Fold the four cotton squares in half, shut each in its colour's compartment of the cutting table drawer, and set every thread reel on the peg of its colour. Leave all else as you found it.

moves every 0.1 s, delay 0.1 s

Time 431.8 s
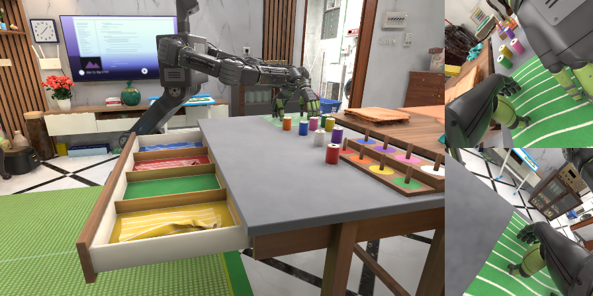C520 R569574556500600501482499598064t515507624i521586625m504586625r488587621l472588610e509517505 L605574560500600499482501598064t515493624i521414625m504414625r487413622l472411609e548518635

R499503501 L499503501
R499504500 L499503500
R499504500 L499504500
R499504501 L498504501
R499504501 L498505501
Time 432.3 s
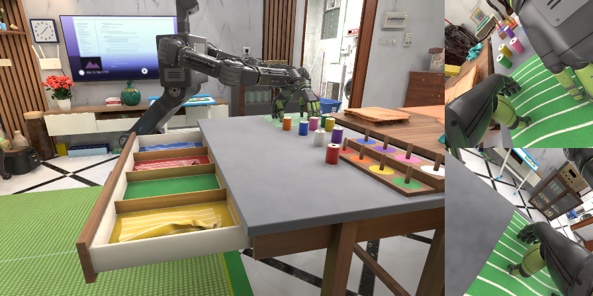C520 R569575556500600501482499598064t515507624i521586625m504586625r488587621l472588610e509518505 L605575560501600499482501598065t515494624i521414625m504414625r487413622l472411609e548518634

R499505500 Lt500499500m500499501
hold
Rm500501500 Li499499500
Rt501500500
Ri499501500
Rm500502501
Li501500500
Rt501500501 Lt500498501
Rt500502500i500499500m500501500r500496500l500497500 Lt500497500m501500500r500504500l500504500
Rt500507500i500496500m500499500r500494500l500495500 Lt500493500i500503500m500501500r500506500l500506500
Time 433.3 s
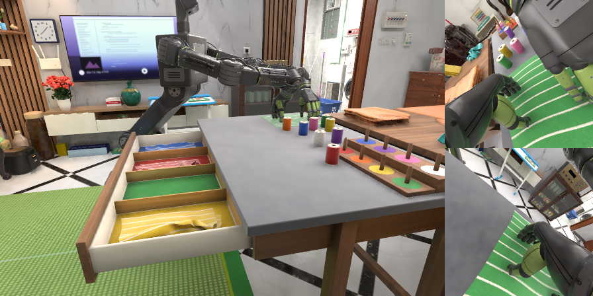C520 R569575556500600501482499598065t515507624i520587625m504586625r488587621l472588610e509518505 L605575560501600499482501598065t515494624i521413625m504414625r487413622l472411609e548518634

R499505500t500512500i500494500m500497500l500496499 L499505501t501488500i500506500m500503500
R499504500t501515499i500493500 Lt501485499i500507500m500504500
Rt501515499i500493500m500496500r500498500 Lt501485499m500505500
Rt501514499i500494500m500495500r500497500l500499499 Lt501485499i500505500m500506500r500502500l500502500
Rt501511499i500493500m500494500r500495500l500496500 Lt500488499i500506500m500508500r500504500l500504500
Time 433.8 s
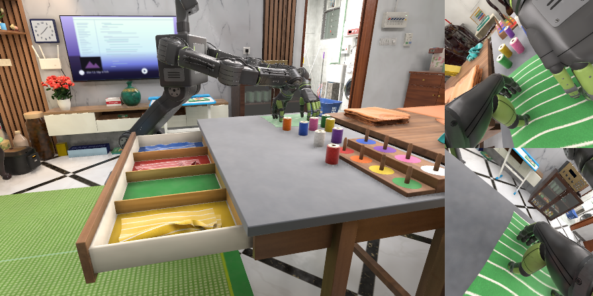C520 R569575556500600501482500598052t515516624i520582625m504584625r488581621l472583609e509518505 L605575560501600499482501598053t515485624i521419625m504415625r487419622l472417609e547518633

Rt500507500m500495500r500495500l500495500 L498504501r500505500l500505500
Rt500508499i500493499m500495499r500495500l500496500 Lt500492499i500505499m500507499r500505500l500505500
Rt500505500m500496500r500496500l500496500 Li500504499m500507499r500506500l500505500
Rt500503500i500496500r500496500 L498505503t500500501r500505500l500505500
Rt500501500l500497500 Lt500502500i500502500m500504500r500504500
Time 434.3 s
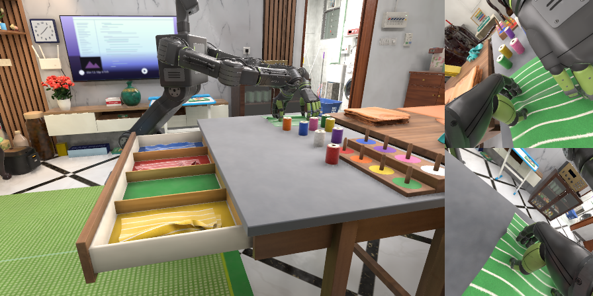C520 R569575556500600501482499598041t515521624i520577625m504577625r488574621l473576609e509518505 L605575560501600499482501598036t515475623i521425625m504423625r487427622l473425609e548518634

Rr500497500l500497500 L499505502t500502501r500503500l500503500
Rm500499500
Rt500501500i501498500 Lt500503501
Rt500499500i501499500r500501500l500501500 Lt500504501i500500501r500499500l500499500
Rt500498500i501500500m500501500r500504500l500504500 Lt500506501i500498501m500499501r500495500l500495500
R498505500t500496500r500506500l500506500 Lt500508501m500498501r500493500l500493500
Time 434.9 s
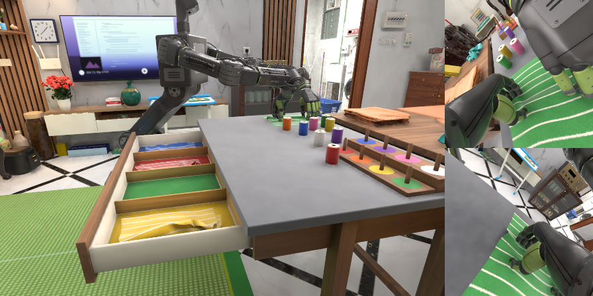C520 R569575556500600501482499598041t516520624i521576625m504575625r488572621l472574609e509518505 L605575560501600499482501598036t515476624i521426625m504425625r487429622l473427609e547518633

Ri500501500m500502500r500505500l500505500 Li500497500r500494500l500494500
Rr500503500l500503500 Lt500508501i500496500
Rt499496501 Lt500509501
Rt499495501i501501500 Lt500510501i500497500m500498500
Lt500511500i500499500
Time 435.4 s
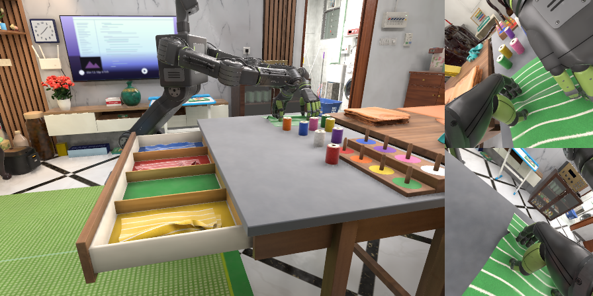C520 R569575556500600501482499598043t515519624i521577625m504577625r488577621l472579609e509518505 L605575560501600499482501598040t515478624i521422625m504424625r487423622l473421609e547518633

Rt500494501 Lt500511500i500501500
Lt500511500
Rt500494501 Lt500508500
Rt500493500 Lt500503501i500501500r500503500l500503500
Rt500493500 Lt500494500i500503500m500501500r500505500l500505500
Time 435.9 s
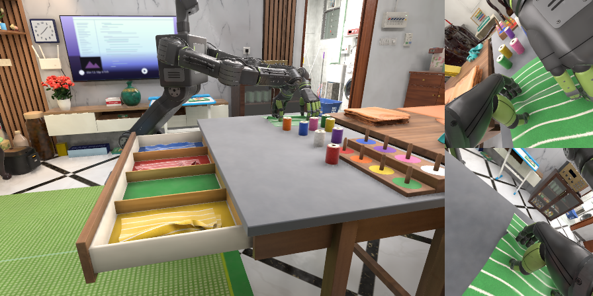C520 R569575556500600500482500598044t515519624i521577625m504577625r488577621l472579609e509518505 L605575560501600499482501598048t515486624i521422625m504423625r487423622l473421609e547518633

Lt501488499i500506499m500503499
Rt500493501 Lt501486498i500507499m500504499
Rt500493501i499500500
Lt500491499m500502500r500502500l500502500
Rt499493501 Lt500499500m500502500r500503500l500503500
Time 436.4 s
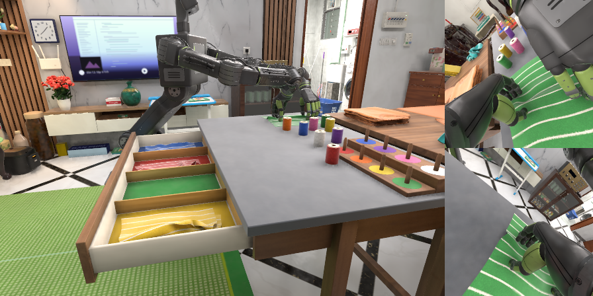C520 R569575557500600501482500598044t515518624i521577625m504577625r488577621l472579609e509518505 L605575560501600499482501598031t516473623i521427625m504427624r487428622l473426609e547518633

Rt499492501 Lt499502501m500502501r500504500l500504500
Lt499503501i500501501
hold
Lr500502500l500502500
Li500501500m500501500
Rt500489500i501502500m500502500r500502500l500502500 Lr500502500l500502500
Lt500503501i499500500r500499500l500499500
R500504498t499488500r500502500 Lt500506501i500497500m500497500r500493500l500493500
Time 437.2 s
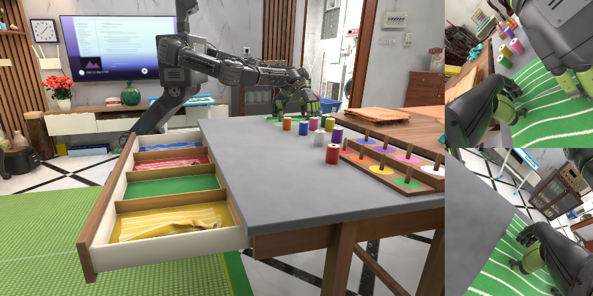C520 R569575557500600500482500598046t515517625i521578625m504578625r488578621l472580609e509518505 L605575560501600498482502598032t515475624i521428625m504428625r487433622l473432609e547518634

Lt500510501i500494500m500494500r500488500l500488500
R499504497 L499505502t500511501i500493500m500493500r500489500l500489500
Lt500513501i500493500m500494500
Lt500513500i500495500m500495500
Lt500513500i500498500
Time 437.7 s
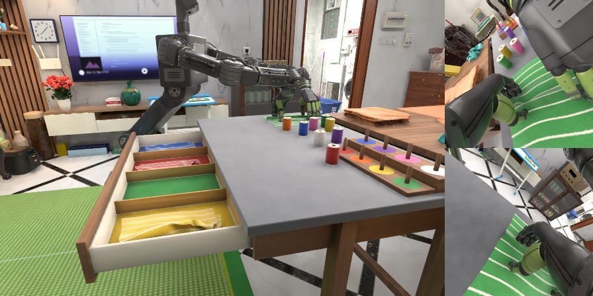C520 R569575557500600500482500598051t515513625i521579625m504579625r488579621l472581609e509518505 L605575560501600499482501598042t515479624i521421625m504422625r487421622l473419610e547518633

Rt500490499i500503500m500502500r500503500l500503500 Lt500513500r500499500l500499500
L499504502t500513500i500498500m500496500r500497500l500497500
Rt500490499i500504500m500504500r500504500l500504500 Lt500512500m500495500
R499504498t500491499i500503500m500504500r500503500l500503500 Lt500513500i500495500m500493500r500496500l500496500
Rt501492500i499506501m500507501r500505500l500504500 Lt500511500i500494500m500494500r500497500l500497500
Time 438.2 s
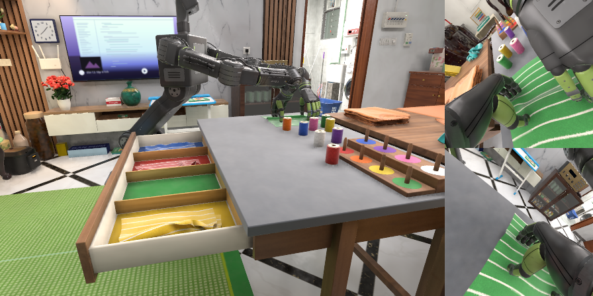C520 R569575556500600501482499598062t514505624i521582625m504581625r488582621l472585609e509518505 L605575560501600499482501598057t515491624i521420625m504417625r487418622l472416610e547518633

R499504500t501495500m499507501l501501500 Lt500512500i500491501m500493501r500495500l500496500
Ri499508500m499509500r500505500l501503500 L499505503t500512499i500492500m500493500r500495500l500496499
Rt500504500i499508499m499508500l501501500 Li500496500l500497499
Rt500505500i500509499m500507500 Lt500498500m499495500
Rt500505501i500509500l500502500 L499504500t500492501m499496501
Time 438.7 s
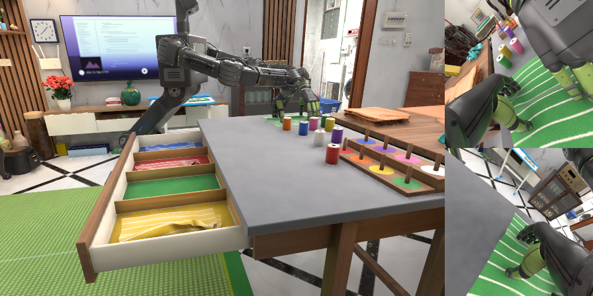C520 R569575556500600501482499598073t515501624i521587625m503590625r488589621l473589609e509518505 L605575560501600499482501598079t515504623i521411625m504410625r487412622l473413610e547518634

Rt500505501i500502500 Lt500494501
Ri500498500m500503501 Lt501493501i500503500m500501501r500505500l499502499
Rt500508500i500495500m500499500r500496500l500497500 Lt501489501i500507500m500503500
Rt500513500i500494500m500497500 Lt501485501i500509500m500505500
Rt500517500i500493501m500496500l500498500 Lt501485501r500502500
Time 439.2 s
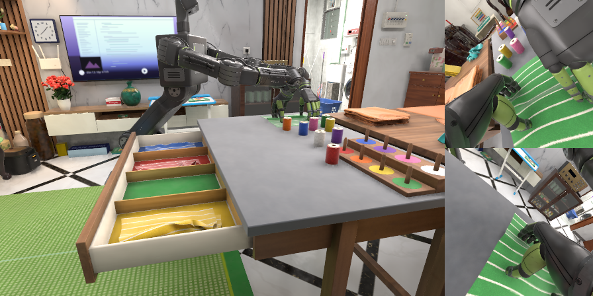C520 R569575556500600501482499598072t515503624i521589625m504590625r488587621l473587610e509518505 L605575560501600499482501598071t515499624i521415625m504411625r487416622l472416609e547518634

Rt500513500i500496500m500497500r500499500l500499500 Lt500488500i500503500r501500500l500499500
R499503501t500505500i500500501m500499500r500503500l500503499 Lt500495500i500497500m500499500r500496500l500497500
Rt500496500i500503500m500503501r500505500l499506498 Lt500501500i500493500m500496500r500493500l500493499
R498504501t500494500i500504500r500505500l499508498 L498504500t500503500i500492500r500493500l501496500
Rt500493500i500505499m500503500 Lt500503500i500491500m500496501
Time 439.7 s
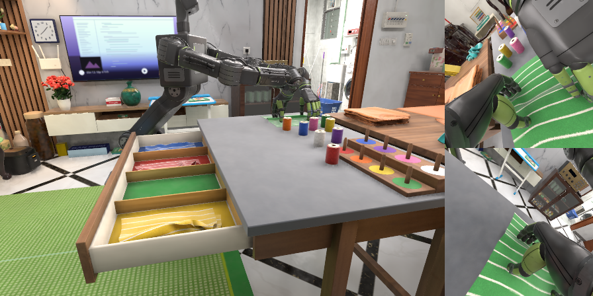C520 R569575556500600501482499598064t515509625i521586626m504588625r488589621l474584611e509518505 L605575560501600499482501598066t515494625i521415626m504412625r487412622l472410608e548518634

R499504500t500493500l499507498 Lt501503500m500497501l501500500
Rt500493500i500501500m500503500 Li500499500l500498499
Rt499493499l499503499 Lm500497500
Rt499493499i500499500 L499504501i500501500m500496500
Rt499493499 Lt501503499l499497499
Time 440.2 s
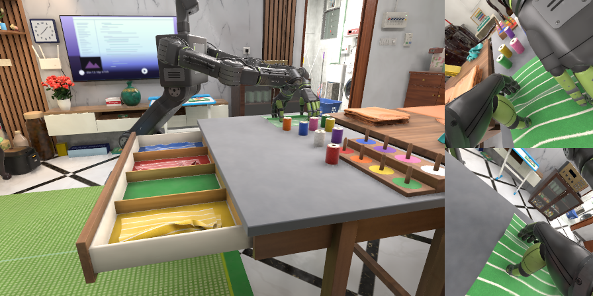C520 R569575557500600500482500598073t515503624i521591625m504591625r488590621l473592608e509518506 L605575560501600499482501598071t515496625i521409625m504410625r488409622l474411609e548518634

Rt500499500m500499500
Rt500503500
hold
Rt500504501m500498501 Lm499497501
Rt500504501
R498502500t501505501 L498503501t500500501
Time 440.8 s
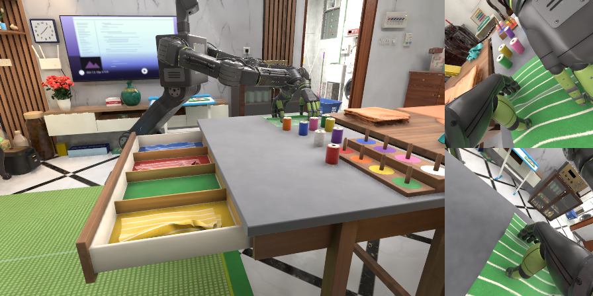C520 R569575556500600501482499598075t515501624i521590625m504592625r488590621l472592608e509518505 L605575560501600499482501598074t515498624i521410625m504410625r488409622l473410609e548518634

R498500500t501504500 L498501501501500501500t500499501
R498498500t501505500i500496500r500494500l500495501 L499498501
R498495500t500508500i500493500m500497499l500494501 L499495500t500497500i500502500m500500501r500502500l499501500
R498492501t500513500i500490500m500496499r500493500l500493501 L498493501501500500500t500496500i500505500m500504500r500504500l499503500
R498491504t499503500i500496500m500494500r500498500l500500499 L497492505t500494500i500507500m500506499r500507500l499505500
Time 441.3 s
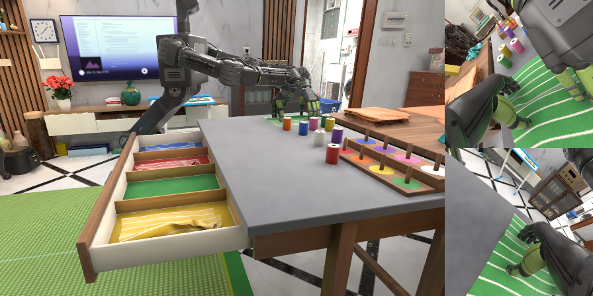C520 R569573556500600501482499598063t515509625i521585625m504589625r488585621l473585610e508517504 L605574560500600500482500598072t515496625i521410625m504408626r488410622l473412609e548517634

R498493506500499500500t500503499i500495500m500494500r500495500l499497498 L497494507t499489500i500512500m500511499r500512500l500508499
R498497507t500502499i500495500m500493500r500493500l499497498 L497497507t500489500i500512500m500512500r500512500
R498499508t500503500m500489500r500495500 L496499506t500490500i500512500m500512500r500512500l500509499
R498500507t500506500i500495500m500493500r500495500l500493499 L497499506t500490500i500507500m500512500r500507500
R498500505t500504500i500496500m500495500r500495500l500496500 L497499505t500490500i500505500m500511500r500505500l500506500
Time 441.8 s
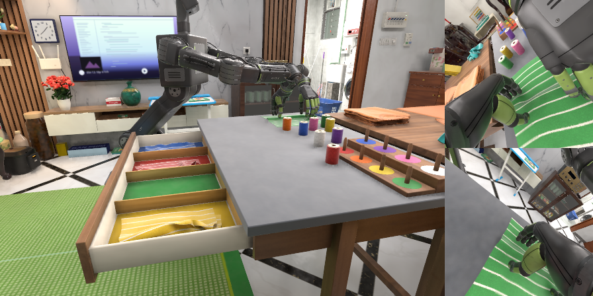C520 R568571559500600501482499598047t515515624i521577625m504577625r488578621l472579609e509517505 L604571563500600500482500598043t515483625i521427625m504424626r488426622l473423609e549517640

R498500503t500504500i500496500m500495500l500495500 L498500503t500491500i500505500m500505500r500506500l500505500
Rt500503500i500496500r500495500 Lt500496500i500505500m500504500l500505500
Rt500503500i500497500 Li500502500
Rt500504500 Lt500495498i500503499m500504499
Ri500499500m500499500 L499500501t500498500i500501500m500501500
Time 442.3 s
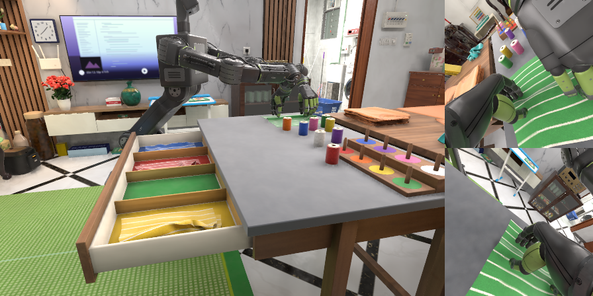C520 R568570561500600501481499598035t515521624i521571625m504571625r488571621l472573609e509517505 L604571564500600500482500598027t515474625i521433625m504433625r488433622l473431609e549517641

Rt499500500
Rt500502500i500499500
Rt500500501
Rt500503500
Rt500499500m500501500
R499501500t500500499 L499501500
R499503500t500499500 L499502500
R499505500 L499504501
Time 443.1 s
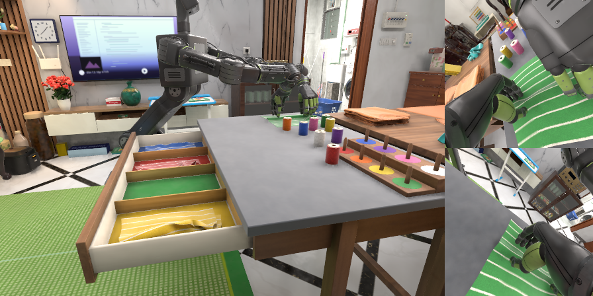C520 R568571560500600501481499598032t515523624i521570625m504571625r488571621l472573609e509517505 L604571564500600500482500598024t515472625i521434625m504434625r488433622l473431609e549518641

R500505501 L499505502
R500506501 L500505502
R499506501 L500505501
R498505501500501500500 L500505500
R499504501
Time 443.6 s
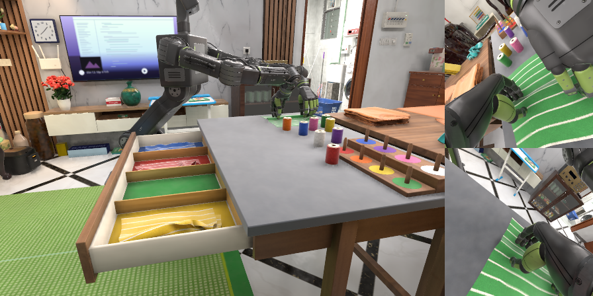C520 R568573561500600501482499598032t515523624i521570625m504571625r488571621l472573609e509518506 L604573565500600500482500598024t515472625i521434625m504434625r488433622l473431609e549519640

R499503500
L499501501
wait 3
R499501500 L499501501
R499502500 L499502500
R499503500 L499503500
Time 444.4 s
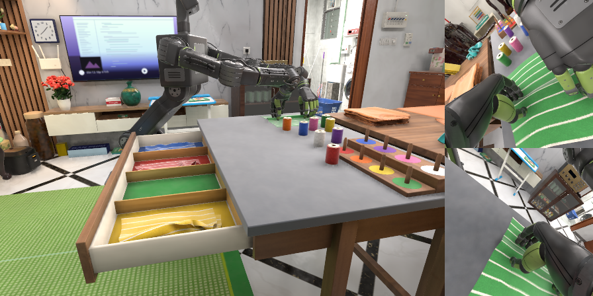C520 R568574561500600501482499598032t515523624i521570625m504571625r488571621l472573609e509519506 L604574565500600500482500598024t515472625i521434625m504434625r488433622l473431609e549519640

R499504501 L499504500499500500500
R499504501 L499503501
L499504501
hold
Rt500503500i500499500m500498500r500498500l500498500 Lt500499500i500501500m500501500r500502500l500502500
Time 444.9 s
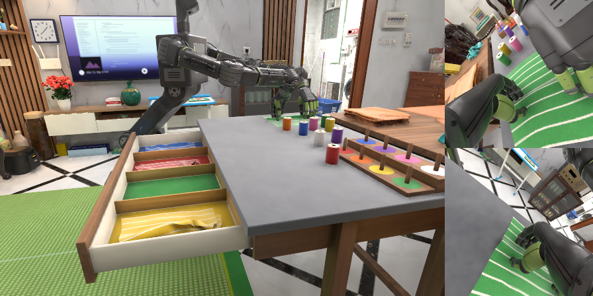C520 R568575561500600500482500598033t515523624i521570625m504571625r488571621l472573609e509519506 L604575565500600499482501598024t515472625i521434625m504434625r488433622l473431609e548519640

Rt500504499m500499500r500495500l500495500
Rt500501500r500498500l500498500
Rt500504499i500499500r500496500l500496500 Li500501500
Rt500509499i500497500m500498500
Rt501514497i500495499m500497499 Lt500498500
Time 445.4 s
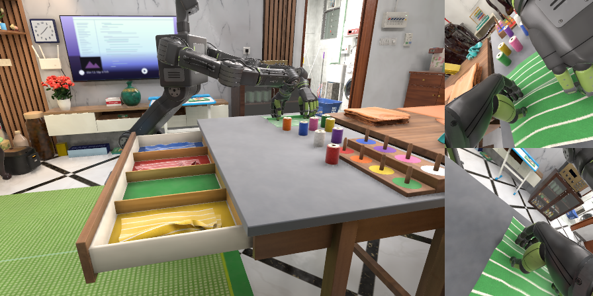C520 R568575561500600500482500598031t515524624i521569625m504570625r488567621l472569609e509519506 L604575565500600500482500598023t515472625i521435625m504434625r488435622l473433609e548519639

Ri500495499 Lt500497500i500502500m500502500r500501500l500501500
Rt501513497i500495499m500497499r500498500l500498500 Lt500494499r500506500l500506500
L499503501t501489497i500505499m500503499
Ri500497500m500498500r500497500l500497500 Lt501487496i500506498m500504498r500506500l500506500
R499503499t500501500m500498500 Lt500491498i500504499m500502499
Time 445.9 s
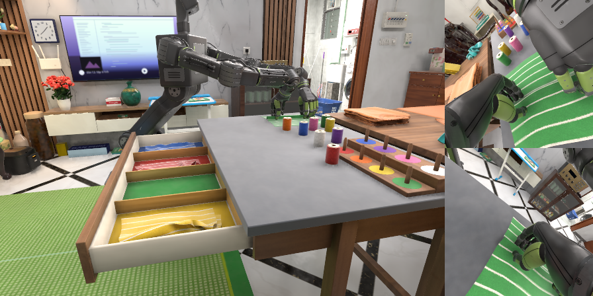C520 R568575561500600501482499598011t516538621i521563624m504566624r488564621l472566609e509519506 L604575565500600500482500598015t516467624i521438625m504437625r488440622l473438609e548519640

R499504499t500499501r500498500 Lt499506502i500498501m500499501r500495500l500496500
R499504499499500500500t500498501r500498500l500498500 L499503501t499508503i500498501m500500501r500496500l500496500
Rt500502500i500496499m500498500 Lt499506502i500499501r500499500l500499500
Rt500504499i500496499r500498500 L499504501t500501500i500501500m500502500r500501500l500501500
Rm500498500 Lt500497500m500501500r500505500l500505500
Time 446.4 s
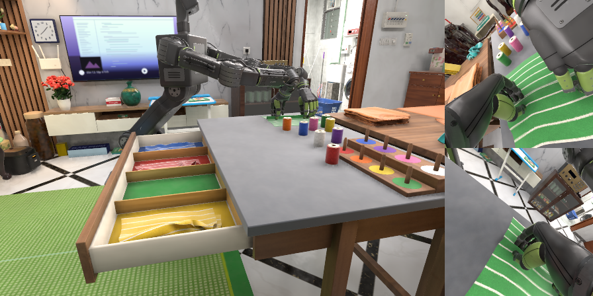C520 R568575561500600501482499598010t516538622i521563624m504563624r488561621l472563609e509519506 L604575565500600499482501598013t515466624i521439625m504438625r488439622l473437609e548520639

Rt500503499i500495499l501499500 Lt501492498i500503499m500502499r500505500
Rm500499500r500499500 Lt501487496i500506498m501503499l500504500
Rt500502500m500499500l500498500
Ri500495499
Rm500499500r500499500l500499500
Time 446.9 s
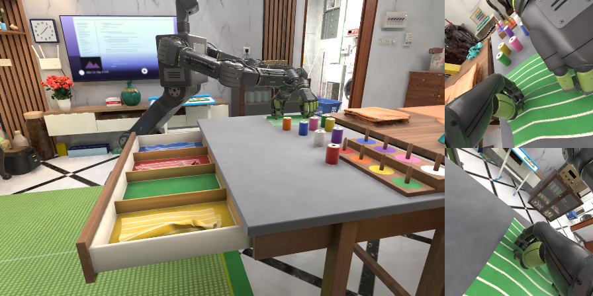C520 R568575561499600501482499598005t516542621i521562624m504561624r488559621l472561609e509519506 L604575564500600499482501598002t516458622i521442624m505441624r488443622l473442609e548520639

Rt500502500i500494499m500499500l500499500 L499504502
Rm500498500r500498500
Ri500494499l500499500
Rt500502499i500493499m500498500l500498500
Rt500502499r500499500
Rt500503499r500499500 L499505502
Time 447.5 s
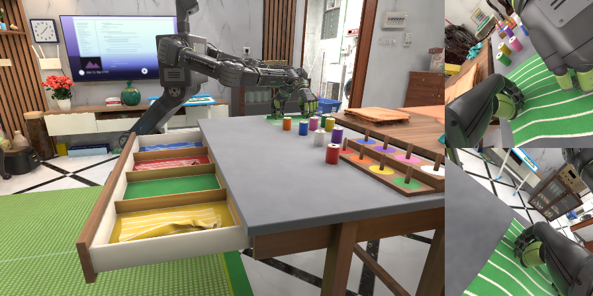C520 R568575561500600501482499598001t516544621i521560625m504559624r488557621l472558609e509519507 L604575564500600499482501598002t516458622i521442624m505441624r488443622l473442609e548520639

R499504497i500493498m500499500r500498500l500499500
hold
Rm500498500
Rl500499500 L499504502
Rt500503499
Rr500499500
Ri499493498
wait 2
Rm500498499
hold
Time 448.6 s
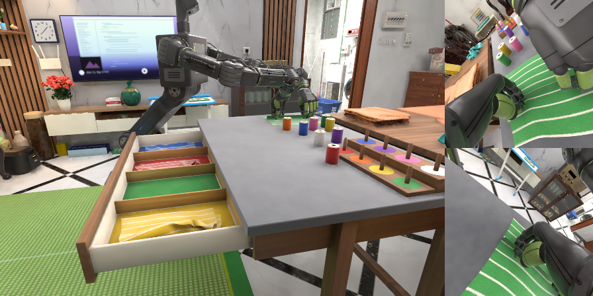C520 R567575561499600501482499598000t516544621i521559625m504558625r488554621l472557609e509519506 L604575564500600499482501598002t516458622i521442624m505441624r488443622l473442609e548520639

R500503498 L498502502
R500500498 L498500502
R500496498 L499496502501499500500
R499491499499500499500 L499491502
R498487500t501504499 L498486501501500500500
R498485500 L497483500
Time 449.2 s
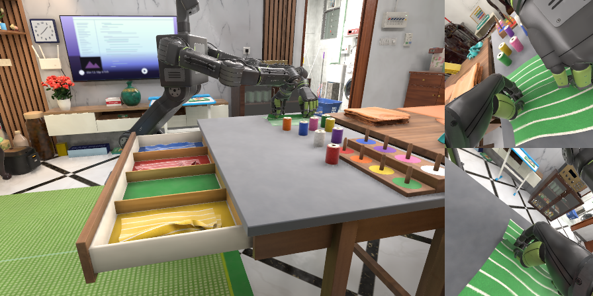C520 R568572560500600500482500598000t516543621i521558625m504558624r488554621l472557609e509518505 L604572565500600500481500598000t516457621i521443624m505441624r488444622l473442609e549518641

R498483499 L497482500501500500500
R498483499l500499500 L498482500
R498483499 L497483501
R498483498 L497484501
R497483498 L497484501
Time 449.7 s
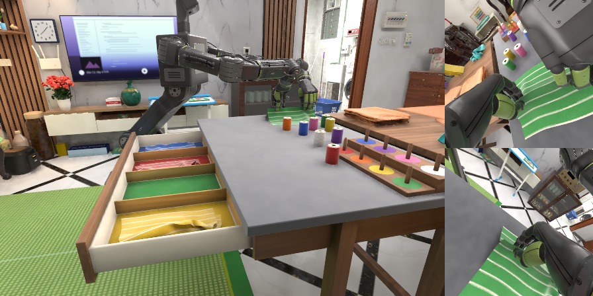C520 R567563560500600500482500598000t516544622i521558625m504558624r488554621l472556609e509513503 L603563565500600501481499598000t516457621i521443624m505441624r488444622l473442609e550514644

R497484498 L496483501
R497484499e501488497 L495483501
R495484499 L495483501
R494484499 L494483501
R494484500 L494483500e502488504
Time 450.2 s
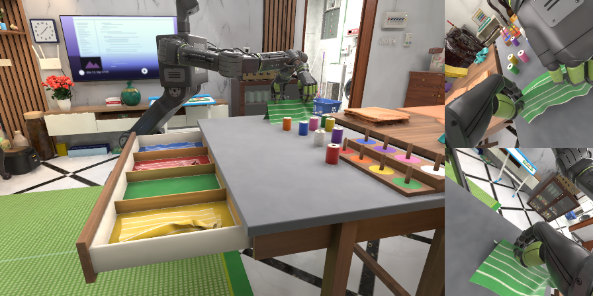C520 R566553559500600500482500598000t516544622i521558625m504558624r488554621l472556609e508508500 L602553565500600501481499598000t516457621i521443624m505441624r488444622l473442609e551510647

R493485500 L493484500
R493485500 L492486500
R494484500 L493485500
R494483500 L493485500
R494483499 L493484500
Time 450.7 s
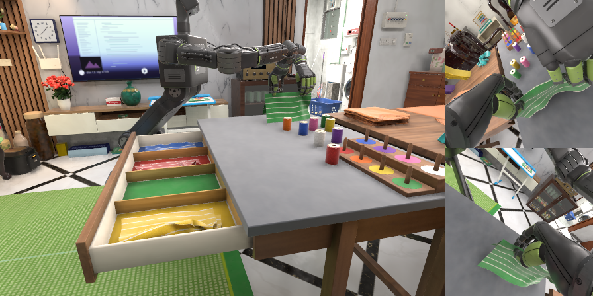C520 R562544558500600500482500598000t516544622i521558625m504558624r488554621l472556609e507505498 L598544565500600501481499598000t516457621i521443624m505441624r488444622l473442609e552505649

R494483500 L494483500
R494486500e501489499 L494484500
R495488499 L495487500
R496491499 L496491500
R497494500 L496494500
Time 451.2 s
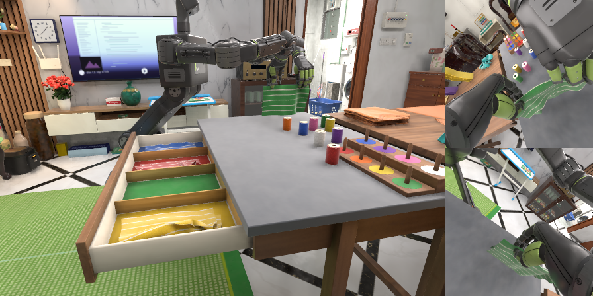C520 R560536558500600500482500598000t516544622i521558625m504558624r488554621l472556609e506501496 L596536565500600501481499598000t516457621i521443624m505441624r488444622l473442609e553502650

R498496501
L499499501
hold
hold
hold
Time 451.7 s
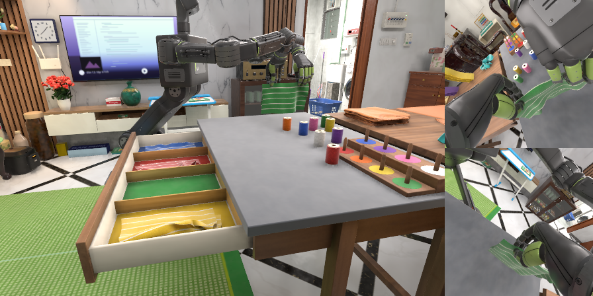C520 R559534558500600500482500598000t516544622i521558625m504558624r488554621l472556609e506500496 L595534565500600501481499598000t516457621i521443624m505441624r488444622l473442609e553501650

hold
hold
hold
hold
hold
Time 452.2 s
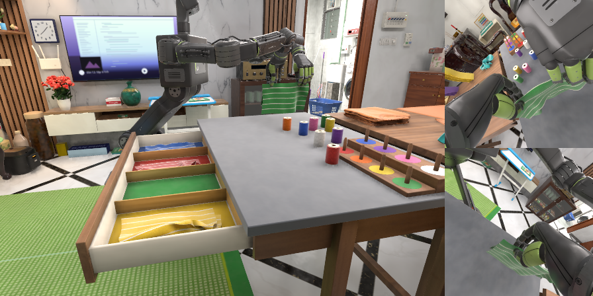C520 R559534558500600500482500598000t516544622i521558625m504558624r488554621l472556609e506500496 L595534565500600501481499598000t516457621i521443624m505441624r488444622l473442609e553501650

hold
hold
hold
hold
hold
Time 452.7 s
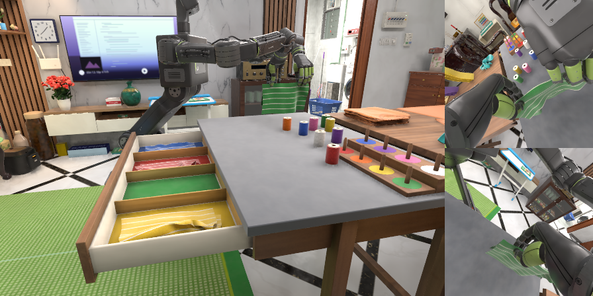C520 R559534558500600500482500598000t516544622i521558625m504558624r488554621l472556609e506500496 L595534565500600501481499598000t516457621i521443624m505441624r488444622l473442609e553501650

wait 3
B497499501
B489494503
B479488505
B468482508
B458477510
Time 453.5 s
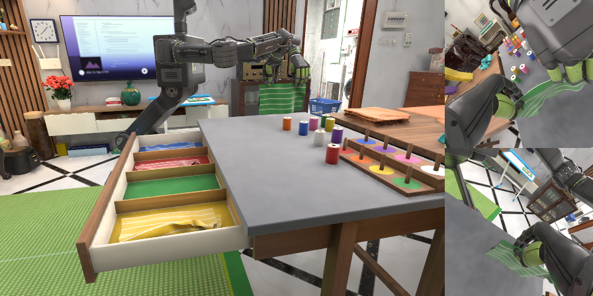C520 R551535558500600500481500598000t516544622i521558625m504558624r488554621l472556609e498500494 L587535565500600501480499598000t516457621i521443624m505441624r488444622l473442609e542501650

B451473512
B448471513
B446470514
B448470513
B450472512
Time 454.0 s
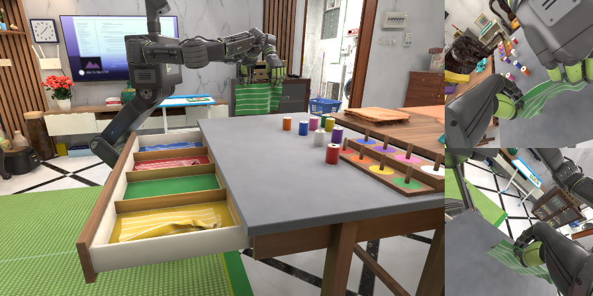C520 R521534555500600500476500597000t516544622i521558625m504558624r488554621l472556609e471500489 L556534564500600501475499597000t516457621i521443624m505441624r488444622l473442609e508501646

B456475511
B463480509
B473485507
B484491504
hold
